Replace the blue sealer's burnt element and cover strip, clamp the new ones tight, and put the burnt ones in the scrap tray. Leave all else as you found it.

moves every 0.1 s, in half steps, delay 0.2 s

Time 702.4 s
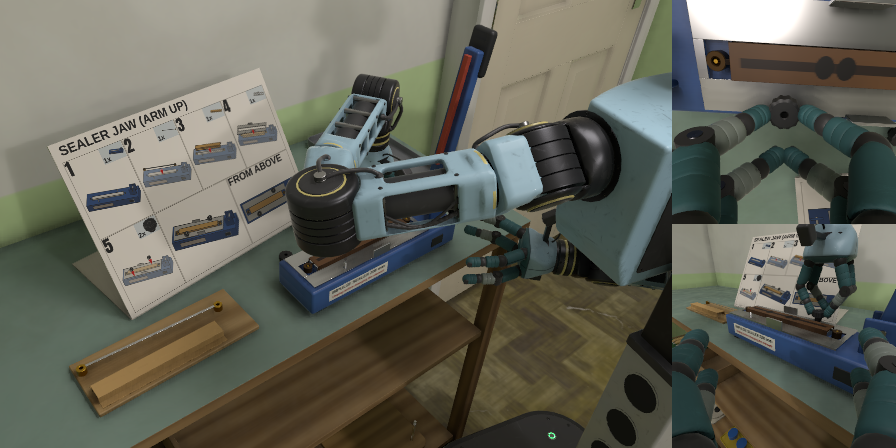C538 R568667449402502519519499598111t519434631i519566631m481566631r481434631e698666435 L523668478500600500428500430019t519518631i519483631m481494627r481506627e505616404

hold
hold
Li500518493m500506497r500494497
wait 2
Lt500494498i500509497m500503499r500497499
Lt500501500i500500499m500501500r500499500
Lt500502500i500498500m500498500r500502500
Lt500504500i500496500m500496500r500504500
Lt500506500i500494500m500489501r500510501
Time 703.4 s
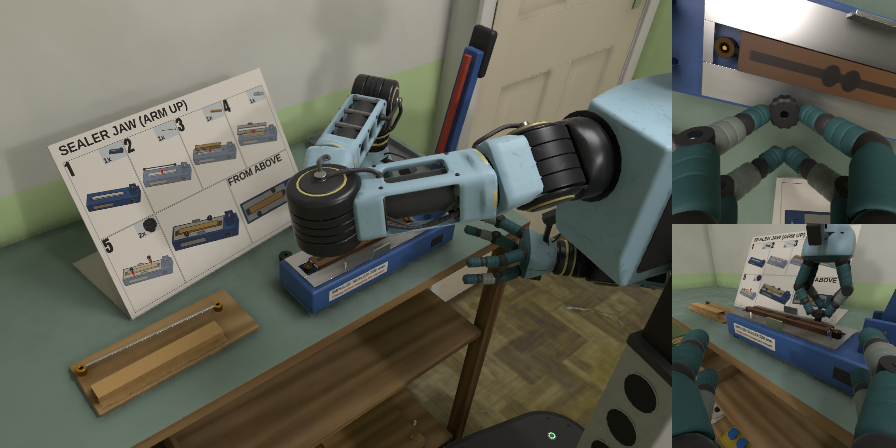C538 R568667449402502519519499598111t519434631i519566631m481566631r481434631e698666435 L523668477500600500438500422020t519519631i519482631m481494628r481507627e505616403

Lt500506500i500495500m500487502r500512502
Lt500502500i500497500m500488503r500512503
Lm500492502
L504500502500518500500m500495502r500505502
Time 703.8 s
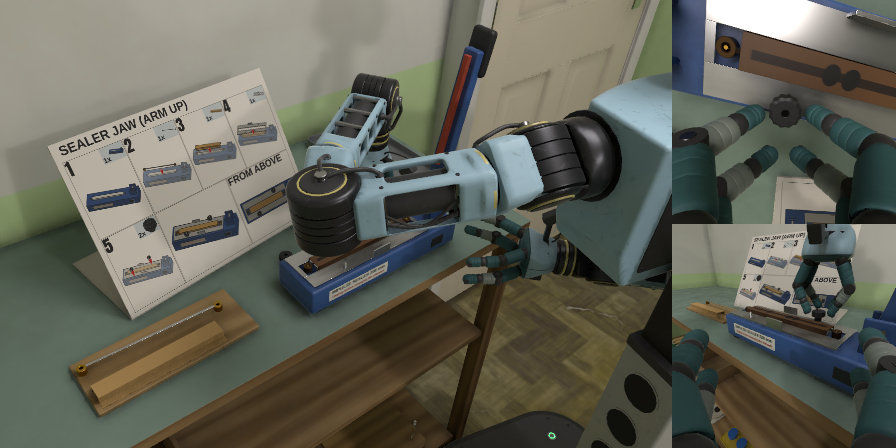C538 R568667450402502519519499598111t519434631i519566631m481566631r481434631e698666435 L523668477500600500438500422032t519525631i519477631m481485629r481515628e505616404

L509502504500552500500m500497501r500503501
L513502506500584500500
L516502508500600500500
L517500506500606500500m500499500r500501500
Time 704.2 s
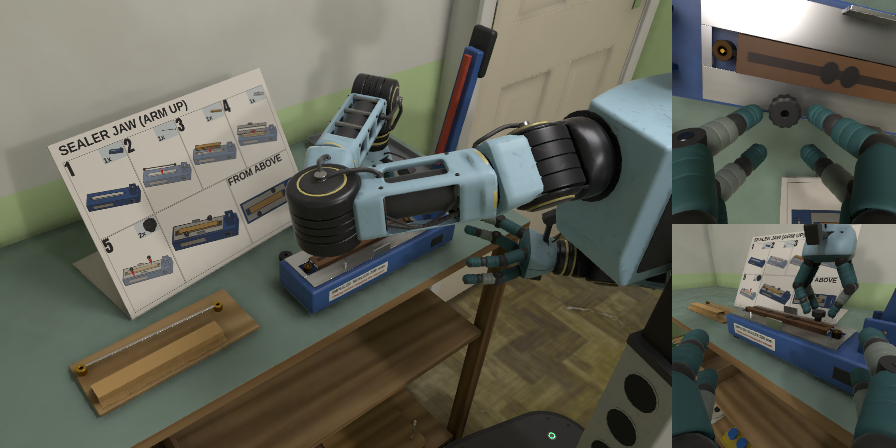C538 R568667449402502519519499598111t519434631i519566631m481566631r481434631e698666435 L523668478500600500430500429032t519525631i519476631m481477631r481522631e505616404

L518498504500606500500
L519498502500606500500
L520498500500606500500
L520498496500608500500
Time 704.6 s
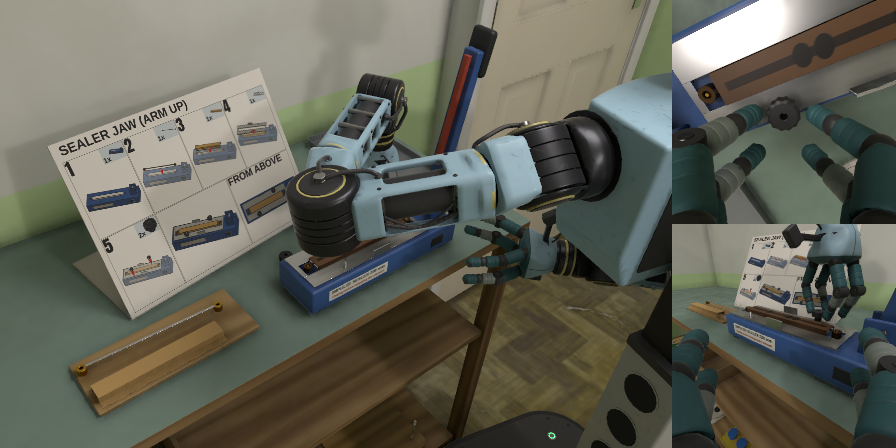C538 R568667450402502519519499598111t519434631i519566631m481566631r481434631e698666435 L526669479500600500402500481032t519525631i519476631m481476631r481524631e505618406

L519498493500608500500
L518498491500608500500
L517498488500606500500
L513500486500606500500
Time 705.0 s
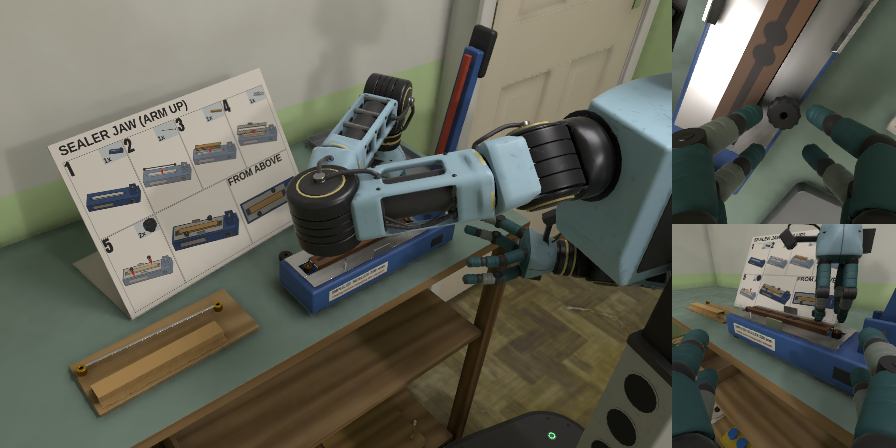C538 R568667450402502519519499598111t519434631i519566631m481566631r481434631e698666435 L529669478500600500410500543032t519525631i519476631m481476631r481524631e505618406

L512500484500606500500
L509500485500606500500
L507498481500606500500
L504498482500608500500
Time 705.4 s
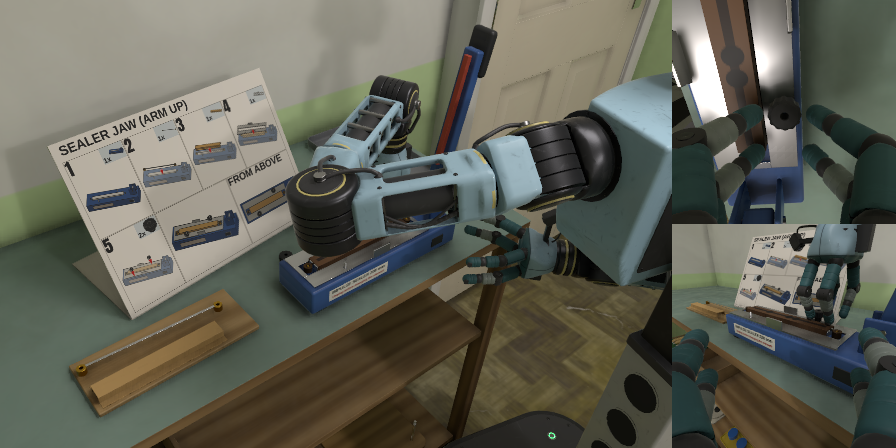C538 R568667449402502519519499598111t519434631i519566631m481566631r481434631e698666435 L531669476500600500452500588032t519525631i519476631m481476631r481524631e505617405

L502498481500608500500
L499498482500608500500
L497498483500606500500
L493498486500606500500
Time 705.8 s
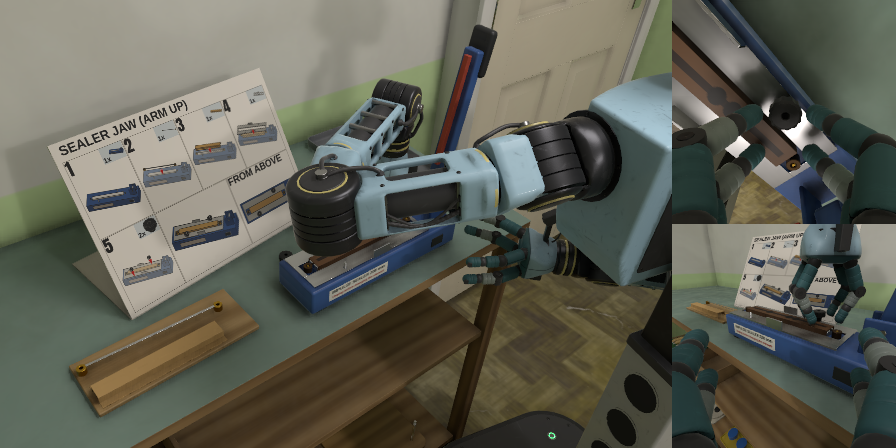C538 R568667449402502519519499598111t519434631i519566631m481566631r481434631e698666435 L532669473500600500514500599032t519525631i519476631m481476631r481524631e505614402

L491498487500606500500
L488498488500608500500
L487500490500608500500
L485500493500608500500
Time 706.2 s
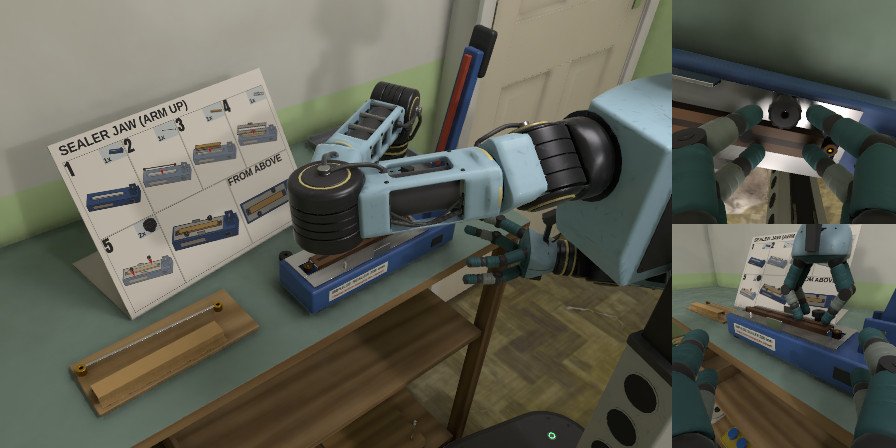C538 R568667449402502519519499598111t519434631i519566631m481566631r481434631e698666435 L530669471500600500569500572032t519525631i519476631m481476631r481524631e505611399

L486500496500606500500
L485498500500606500500
L484498501500606500500
L483498503500606500500
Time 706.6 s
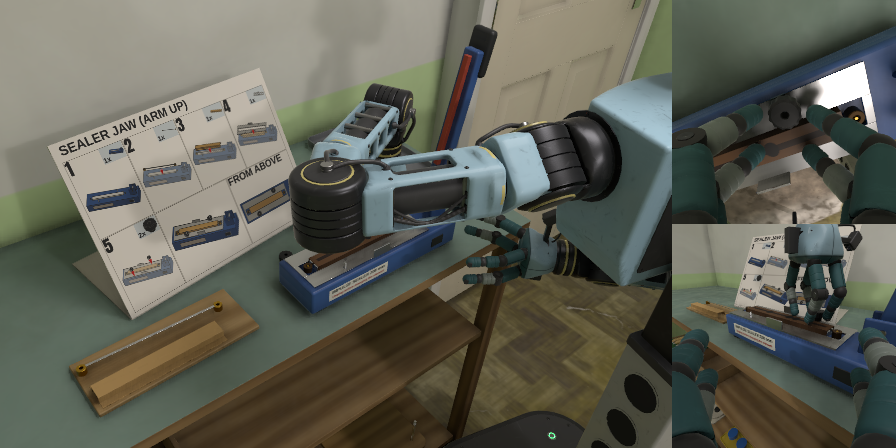C538 R568667449402502519519499598111t519434631i519566631m481566631r481434631e698666435 L528669469500600500599500517032t519525631i519476631m481476631r481524631e505608397

L484498506500608500500
L487498509500608500500
L488500512500608500500
L493500510500588500500
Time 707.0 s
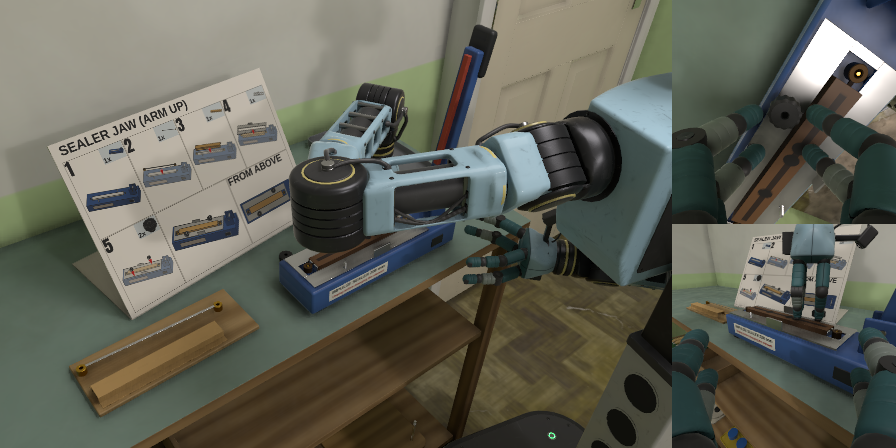C538 R568667449402502519519499598111t519434631i519566631m481566631r481434631e698666435 L525668470501600500590500456032t519525631i519476631m481476631r481524631e505608396

L497500507501554503500
hold
L502498501
L503498499500502500500
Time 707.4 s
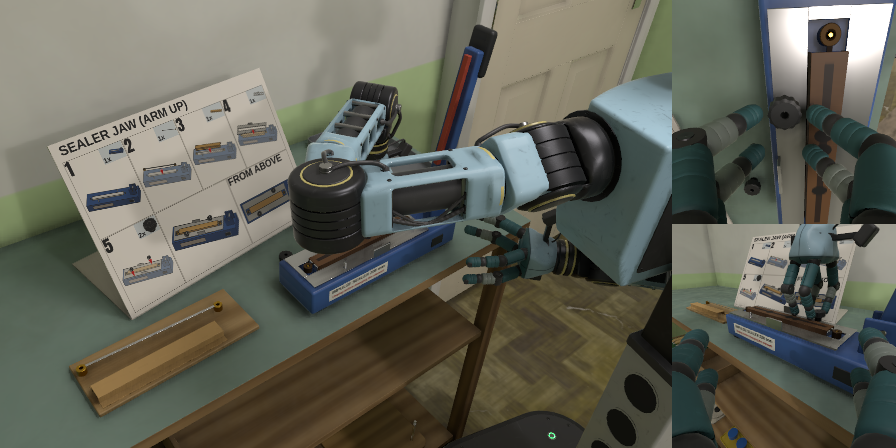C538 R568667449402502519519499598111t519434631i519566631m481566631r481434631e698666435 L523669471501600500555499417032t519525631i519476631m481476631r481524631e505609397

hold
hold
Lt500495500i500504500m500505500r500495500
hold
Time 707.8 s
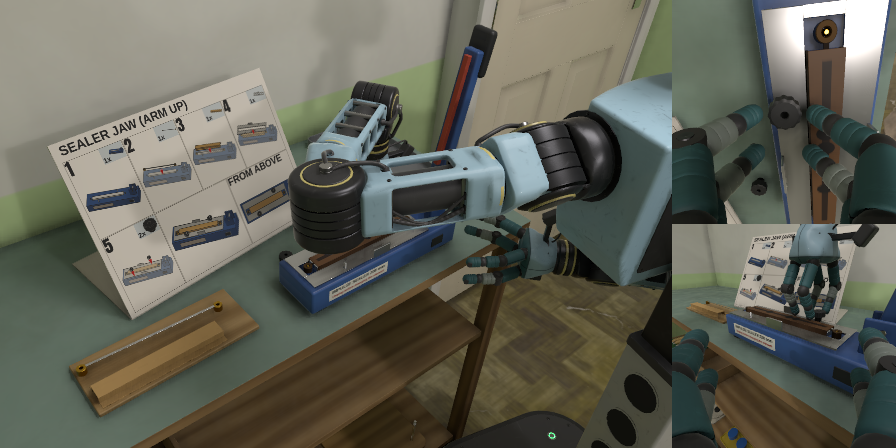C538 R568667449402502519519499598111t519434631i519566631m481566631r481434631e698666435 L523669472500600500552500415032t519525631i519476631m481476631r481524631e505609398

Lt500495500i500504500m500505500r500495500
Lt500495500i500504500m500505500r500495500
Lt499500500i500504500
Lt500497499i500505499m500505499r500495499
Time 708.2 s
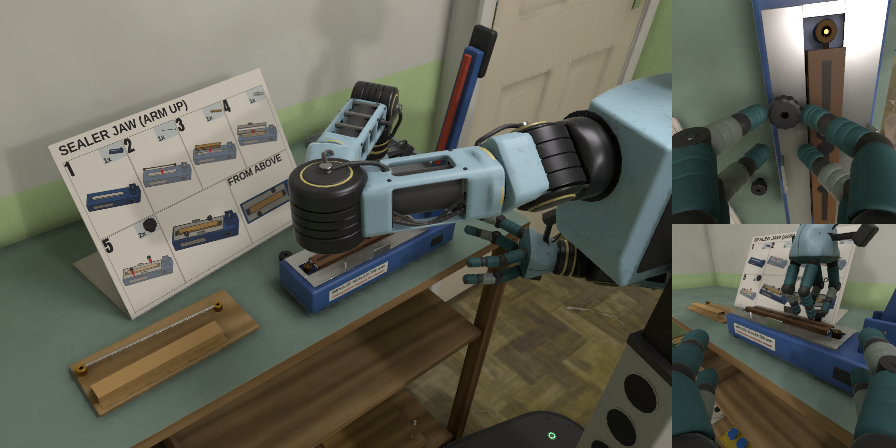C538 R568667449402502519519499598111t519434631i519566631m481566631r481434631e698666435 L523669471500600500552500415024t519520631i519480631m481481631r481519631e505609397

Lt500491496i500514495m500513495r500487495
Lt500484493i500522490m500520490r500480490
L503498499500494500500t500484494i500523490m500518491r500482491
L504498495500472500500t500484494i500524490m500513494r500487494
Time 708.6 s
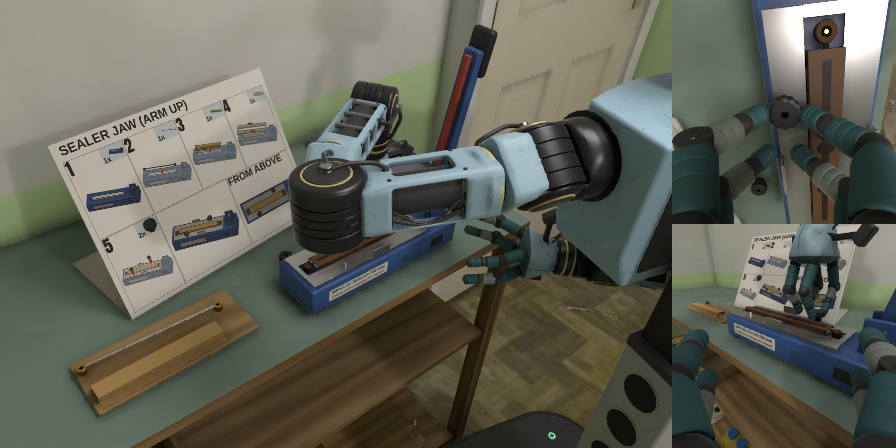C538 R568667449402502519519499598111t519434631i519566631m481566631r481434631e698666435 L523669472500600500552500415021t519519630i519482631m481490629r481510629e505609397

L508498493500444500500
L511498490500424500500
L513498491500416500500
L515498492500416500500
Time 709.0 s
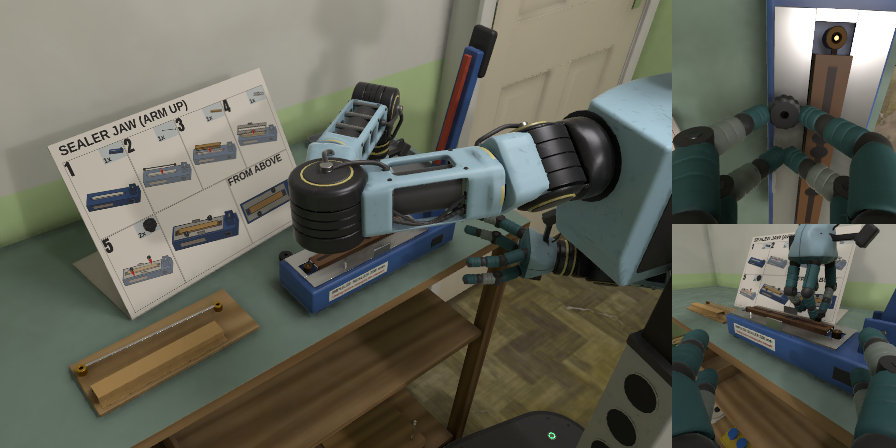C538 R568667449402502519519499598111t519434631i519566631m481566631r481434631e698666435 L523669471500600500568500427019t518518630i519482631m481494627r481506627e505609397

L516498494500416500500
L517498497500414500500
L517498497500414500500
L516498499500414500500
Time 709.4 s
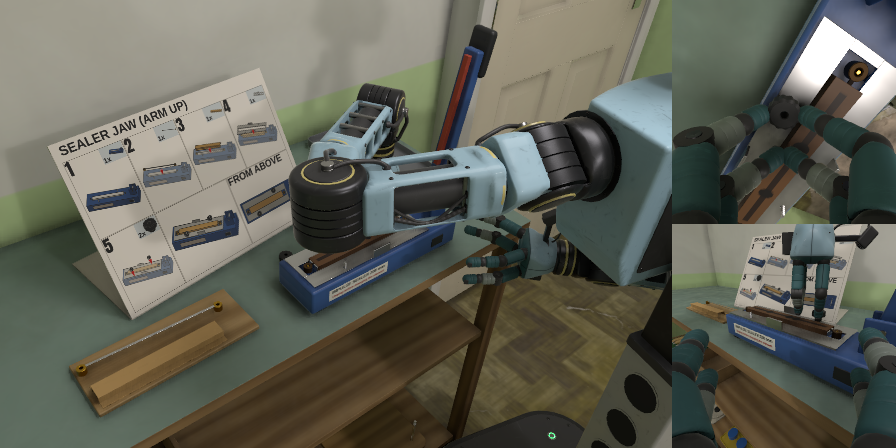C538 R568667449402502519519499598111t519434631i519566631m481566631r481434631e698666435 L525669469500600500595500468019t518518630i519482631m481494627r481506627e506608396

L517498501500414500500
L516498503500414500500
L515498505500414500500
L515498505500414500500
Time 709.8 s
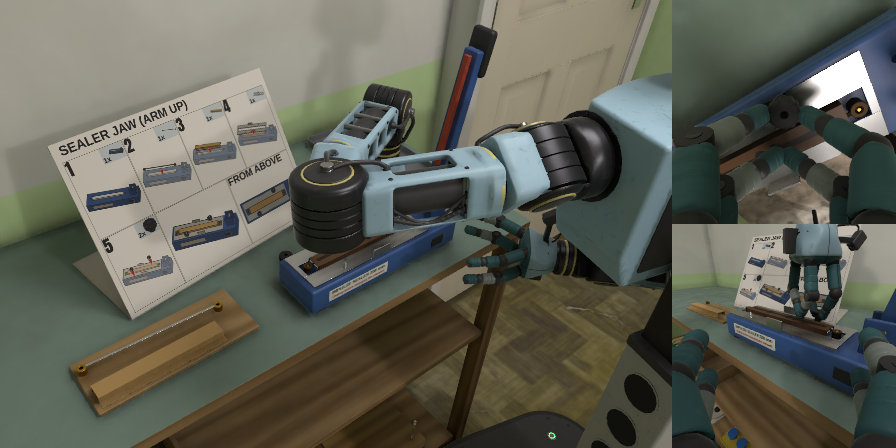C538 R568667449402502519519499598111t519434631i519566631m481566631r481434631e698666435 L528669469500600500597500524019t518517630i519482631m481494627r481506627e505609397

L515498507500414500500
L514498509500414500500e498504510
Re500500500 L511498510500414500500
L511498510500414500500
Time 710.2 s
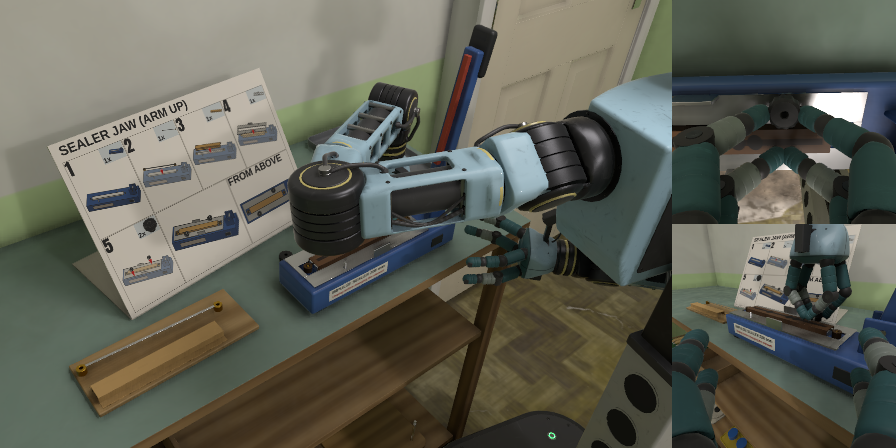C538 R568667450402502519519499598111t519434631i519566631m481566631r481434631e698666435 L530669470500600500577500564019t518517630i519482631m481494627r481506627e505611398

L508498510500414500500
L506498511500414500500i499524489e499506513
Re500500500 L505498513502414501500
L503498512502416501500
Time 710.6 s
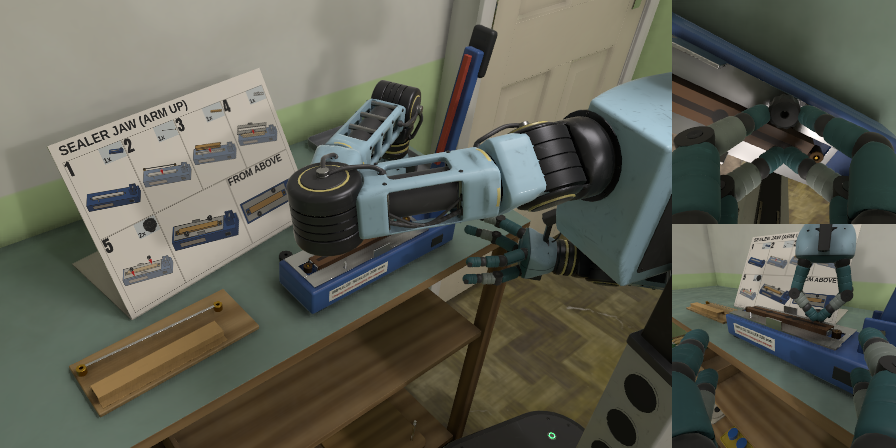C538 R568667450402502519519499598111t519434631i519566631m481566631r481434631e698666435 L532669472500600500536500593019t518518630i519482631m481494627r481506627e505613401

L501498512500416500500
L499496513500414500500
L499496513500414500500
L497498512500414500500
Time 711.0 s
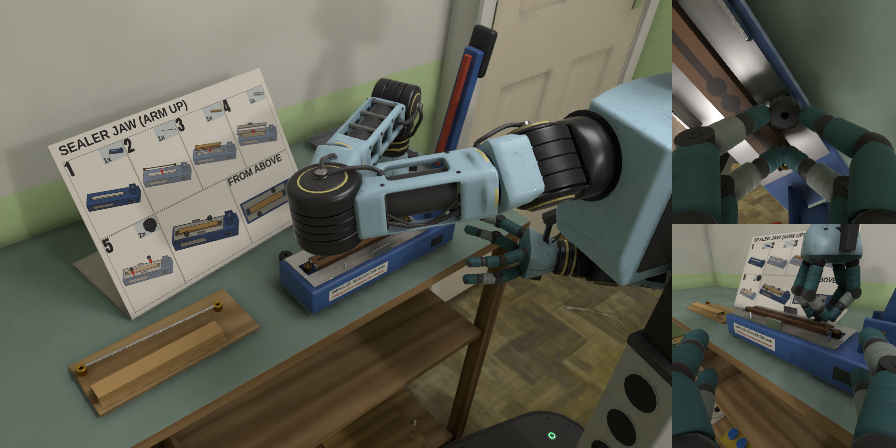C538 R568667450402502519519499598111t519434631i519566631m481566631r481434631e698666435 L532669475500600500487500599019t518518630i519483631m481494627r481506627e505615403

L495498511499414502500
L493498510499414502500
L491498509499414502500i499524489
L490498507502414501500i499524489e498496504
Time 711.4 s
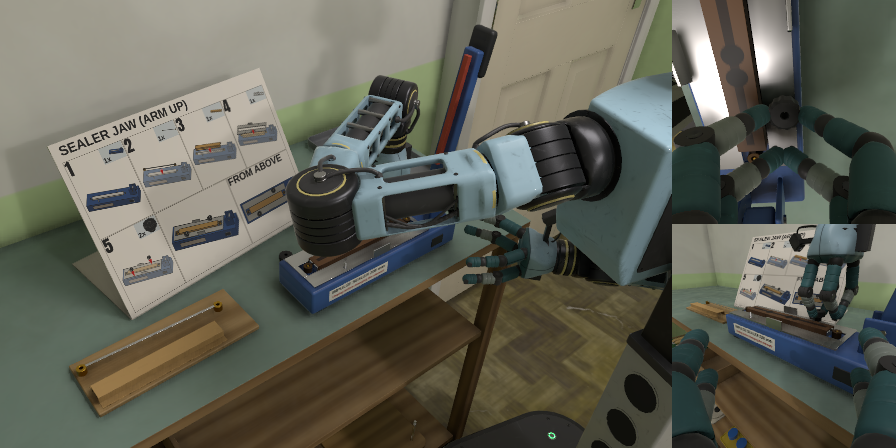C538 R568667450402502519519499598111t519434631i519566631m481566631r481434631e698666435 L531669477501600500441500580019t518518630i519483631m481494627r481506627e505617405

Re500500500 L490498507502414501500t500485495i499524489
L489498504500414500500i499524489
L488498501500414500500i499524489
L488500501500414500500i498524489m500511494r500489494
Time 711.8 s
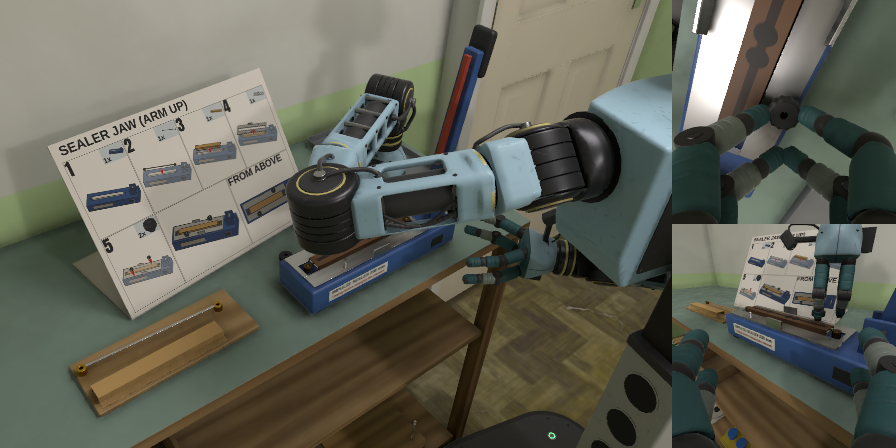C538 R568667450402502519519499598111t519434631i519566631m481566631r481434631e698667435 L529669478500600500409500541019t518518630i519483631m481494627r481506627e505617406

L489500499500416500500t501486495i498522490m500510495r500490495
L488498497500416500500t501487495i498521490m500509495r500491495
L489496495500414500500t501487496i498521491m500508496r500492496
L489496495499414502500t500488496i498520491
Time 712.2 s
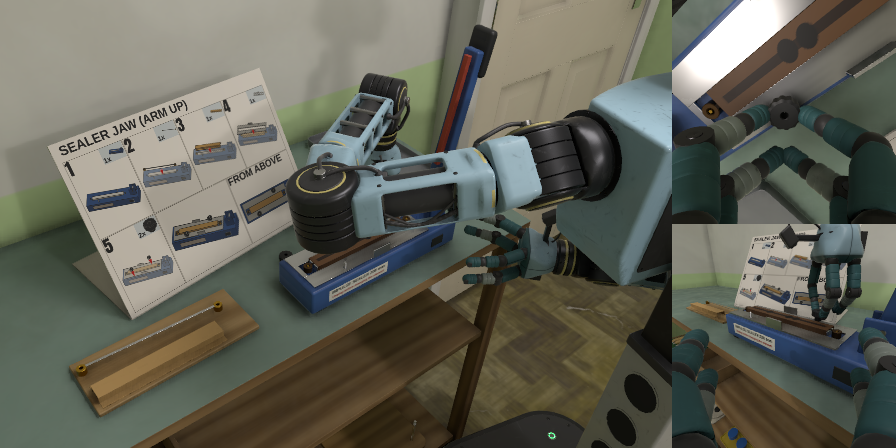C538 R568667450402502519519499598111t519434631i519566631m481566631r481434631e698666435 L526669479500600500400500492019t518517630i519482631m481494627r481506627e505616406

L490496493500414500500i498520491
L492496490500414500500i498520491m500507496r500493496
L492496490500420500500i498519491
L495496491500444500500t500489496i498519492m500506497r500494497
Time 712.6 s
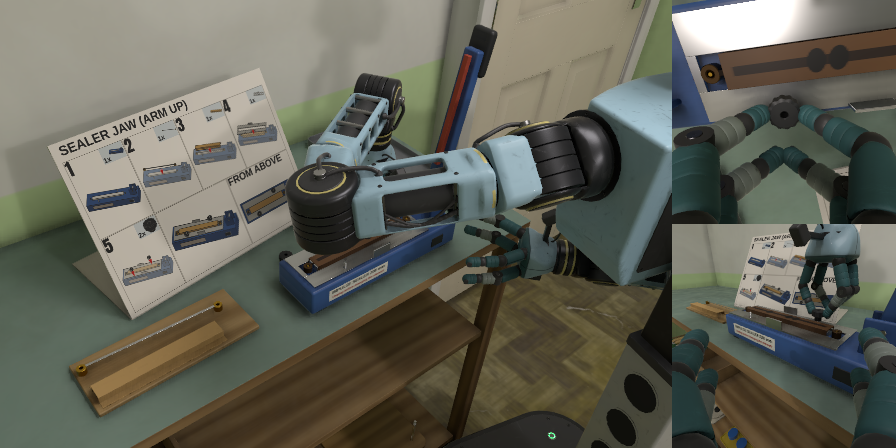C538 R568667450402502519519499598111t519434631i519566631m481566631r481434631e698666435 L524668478500600500417500445019t519518631i519482631m481494627r481506627e505616405

L499496493500470500500i498519492
L502496496i498519492
Li498519492
Li498519492
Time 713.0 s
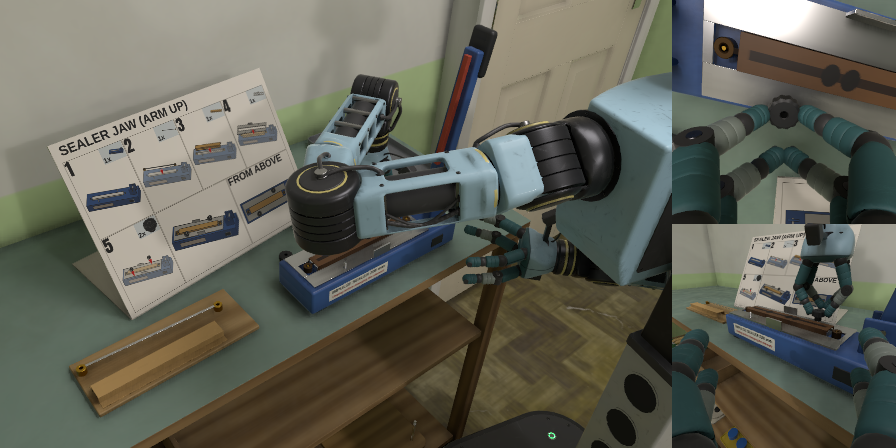C538 R568667450402502519519499598111t519434631i519566631m481566631r481434631e698666435 L523668477500600500438500422019t519518631i519482631m481494627r481506627e505614403

Li498519492m500507497
Li498519492
Li498519492
Li498519492
Li498519492
Lt500494498i499510496m500503498r500497498
Lt500501500i500501500m500499500r500499500
Lt500502500i500498500m500498500r500502500
Lt500504500i500496500m500496500r500504500
Lt500506500i500494500m500490502r500511502
Lm500488503r500513503
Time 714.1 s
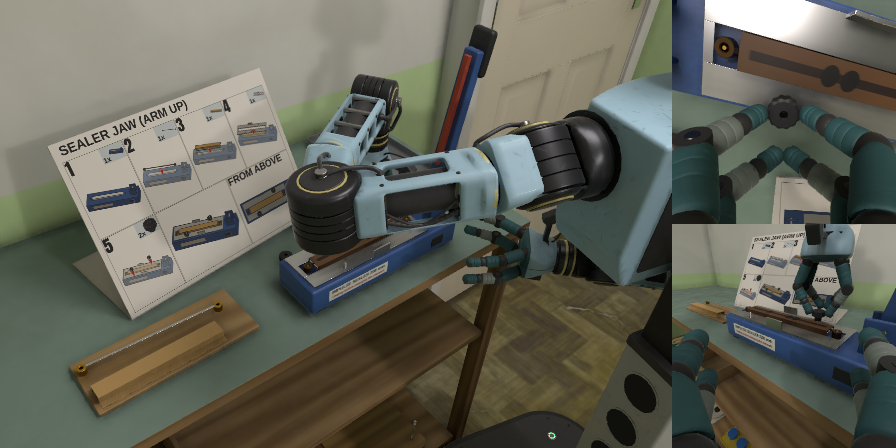C538 R568667450402502519519499598111t519434631i519566631m481566631r481434631e698666435 L523668477500600500438500421024t519520631i519479631m481492627r481508627e505614403

Lt500502500i500498500m500488503r500512503
Lm500492502r500508502
L504500502500518500500m500495501r500505501
L509502504500552500500m500497501
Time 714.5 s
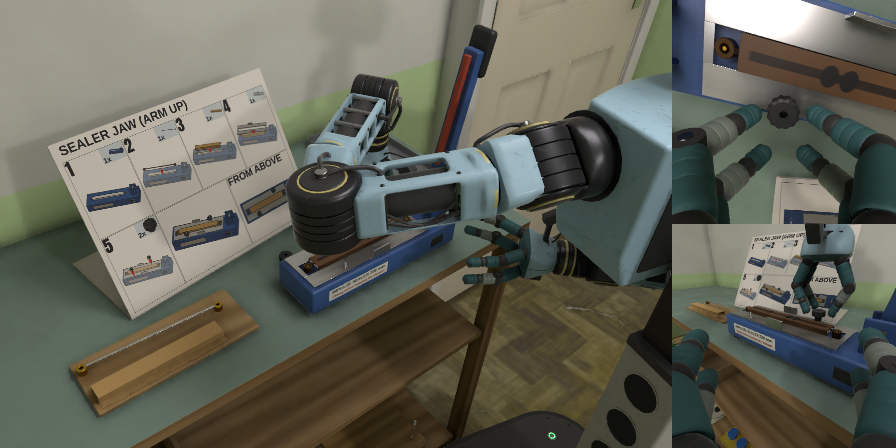C538 R568667449402502519519499598111t519434631i519566631m481566631r481434631e698666435 L523668477500600500438500422033t519524631i519475631m481480630r481520630e505614403

L515502507500584500500
L518502508500600500500r500502500
L518500508500606500500m500499500
L519500507500606500500
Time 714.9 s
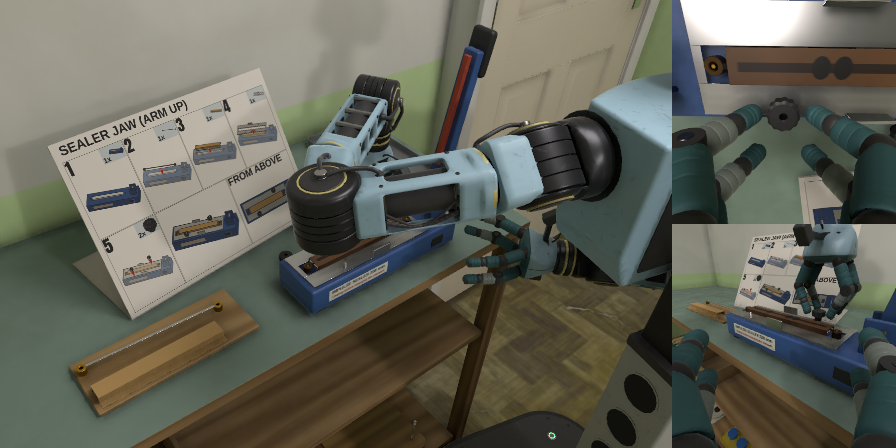C538 R568667449402502519519499598111t519434631i519566631m481566631r481434631e698666435 L524668478500600500417500445032t519524631i519475631m481477631r481523631e505615404

L519498502502606501500
L519498498502606501500
L520496496502608501500
L519498493499608502500
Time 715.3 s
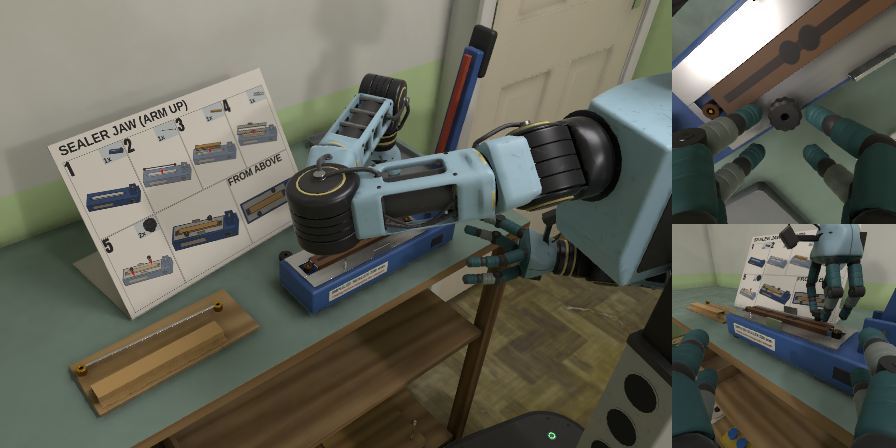C538 R568667450402502519519499598111t519434631i519566631m481566631r481434631e698666435 L527669479501600500400501504032t519524631i519475631m481476631r481524631e505617406

L517498492499608502500
L514498489500606500500
L513498486500606500500
L512500484500606500500
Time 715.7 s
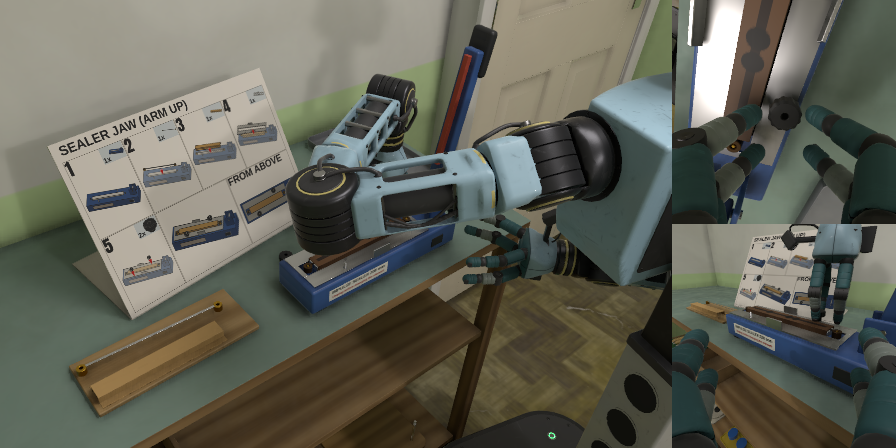C538 R568667450402502519519499598111t519434631i519566631m481566631r481434631e698666435 L530668478500600500422500563032t519524631i519475631m481476631r481524631e505617406

L510500483500606500500
L508500484500608500500
L506498483500608500500
L501500483500608500500
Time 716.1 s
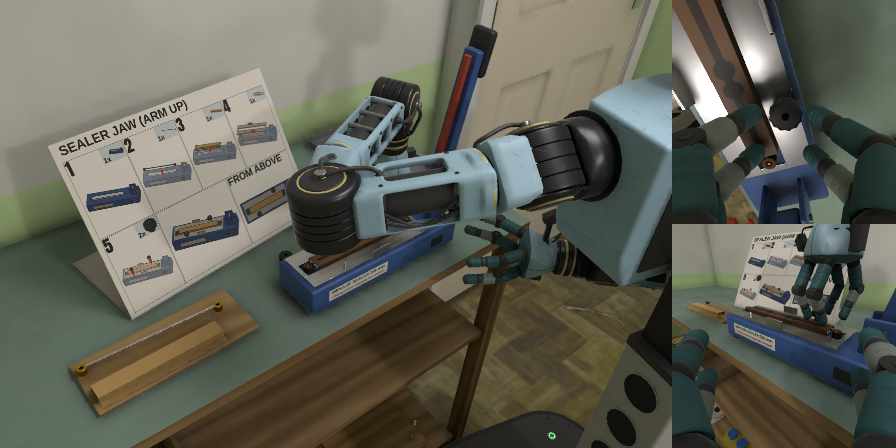C538 R568667449402502519519499598111t519434631i519566631m481566631r481434631e698666435 L532669475500600500474500597032t519524631i519475631m481476631r481524631e505615404

L499500482500606500500
L495500482500606500500
L494498484500606500500
L491498487500606500500
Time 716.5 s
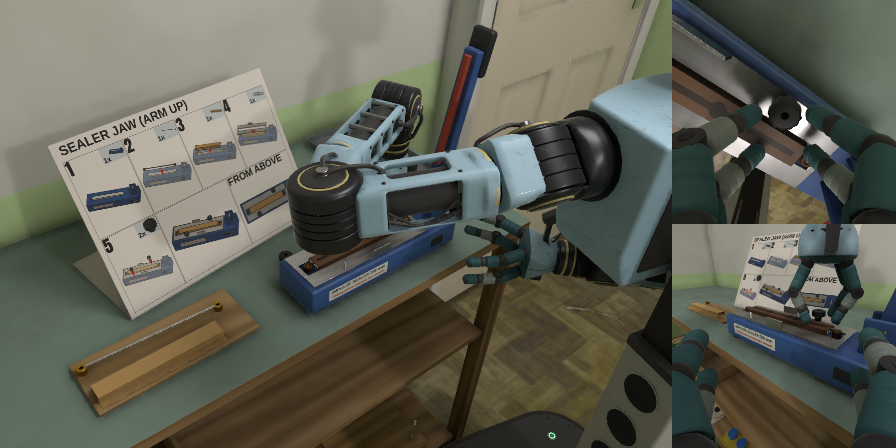C538 R568667449402502519519499598111t519434631i519566631m481566631r481434631e698666435 L531669472500600500536500593032t519524631i519475631m481476631r481524631e505613401

L490498489500608500500
L487498490500608500500
L486498491500608500500
L485498495500606500500
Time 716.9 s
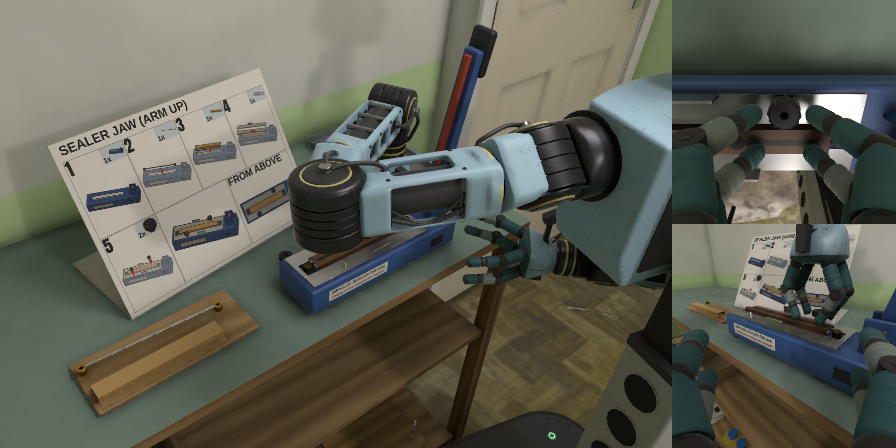C538 R568667449402502519519499598111t519434631i519566631m481566631r481434631e698666435 L529669470500600500584500554032t519524631i519475631m481476631r481524631e505610398

L485498500500606500500
L484498501500606500500
L483498503500608500500
L484500506500608500500
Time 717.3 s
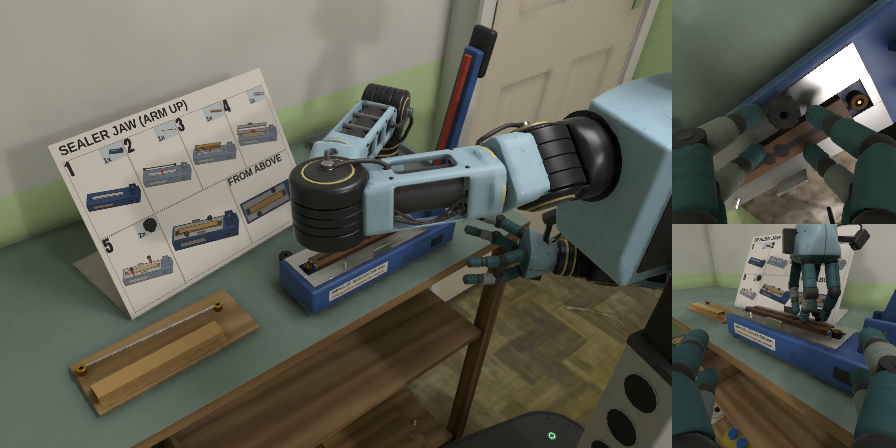C538 R568667449402502519519499598111t519434631i519566631m481566631r481434631e698666435 L527668469500600500600500494032t519524631i519475631m481476631r481524631e505608396

L488500508502608501500
L490500511502606501500
L493498510500588500500
L497498505500554500500
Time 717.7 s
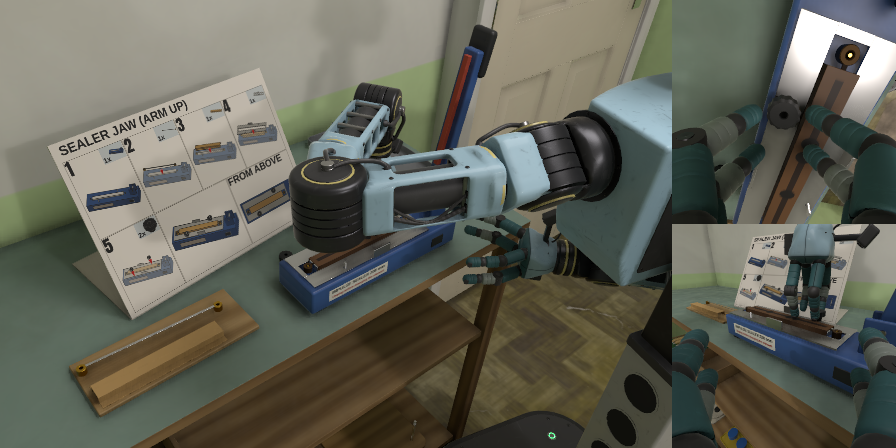C538 R568667449402502519519499598111t519434631i519566631m481566631r481434631e698666435 L524669470500600500577500436032t519524631i519475631m481476631r481524631e505608396

hold
hold
hold
hold
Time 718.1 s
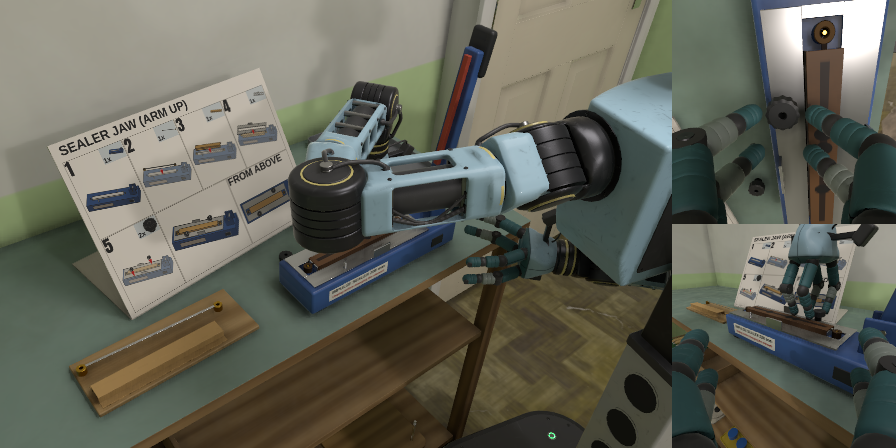C538 R568667449402502519519499598111t519434631i519566631m481566631r481434631e698666435 L523669471501600500553500415032t519524631i519475631m481476631r481524631e505609397

L502500501t500496500i500505500m500505500r500496500
hold
Lt500496500i500505500m500505500r500496500
Lt500496500i500505500m500505500r500496500
Lt500496500i500502500r500496500
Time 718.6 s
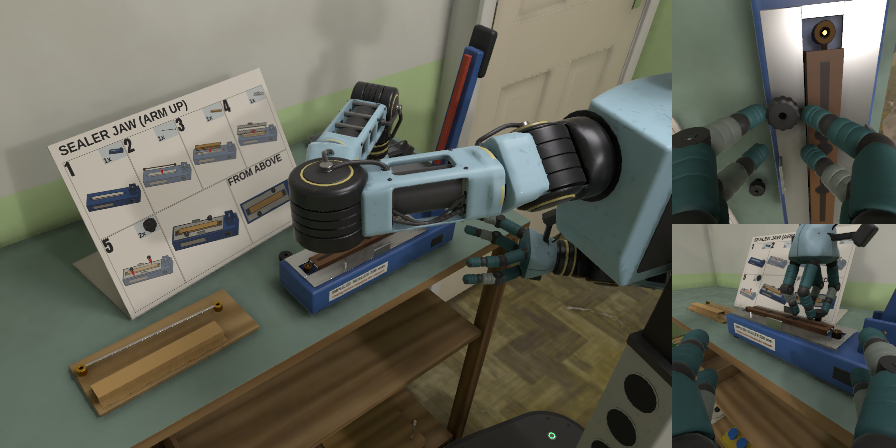C538 R568667449402502519519499598111t519434631i519566631m481566631r481434631e698666435 L523669471501600500553500415025t519521631i519479631m481480631r481522631e505609397

Li500500499r500496500
Lt500496498i500509497m500508497r500493498
Lt500490496i500519493m500516493r500485494
Lt500486494i500526489m500522489r500480490
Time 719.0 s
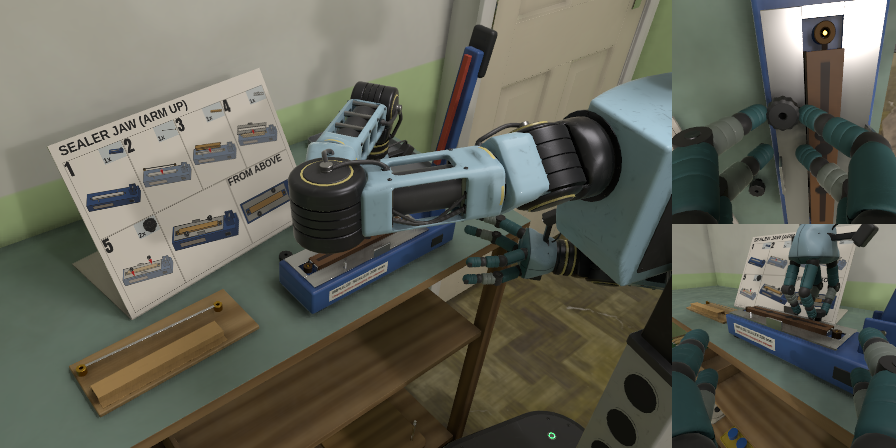C538 R568667449402502519519499598111t519434631i519566631m481566631r481434631e698666435 L523669471501600500553500415022t519518631i519480631m481484631r481517631e505609397

Lr500484492
L503496497499486502500t500485494i500525489m500512494r500488495
L507498494499460502500r500489495
L510498492500434500500
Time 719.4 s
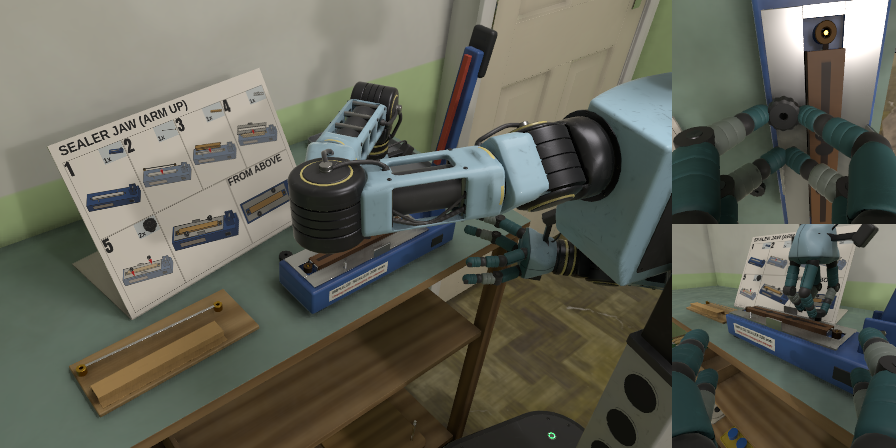C538 R568667450402502519519499598111t519434631i519566631m481566631r481434631e698666435 L523669471500600500553500415018t519517630i519482631m481496626r481507626e505609397

L511498490500420500500
L514496489500416500500
L515496492500414500500
L517498492500414500500
